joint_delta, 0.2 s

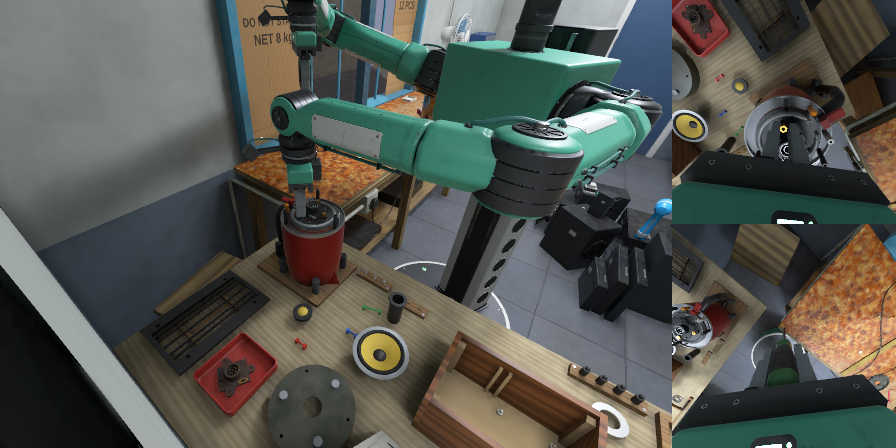R joints 115 58 -88 110 111 -106 -109, 499 -296 401, 0 0 -100, -26 -97 0, 29. L joints 94 14 -93 80 -86 89 -133, 637 -5 217, 0 0 -100, -32 -95 0, 12. Torso joints 606. Base. Camera 837 516 602, -39 -69 -61, -88 46 4

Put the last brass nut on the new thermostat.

R500500500500500500500471 L508499504495507506561499 B500500500
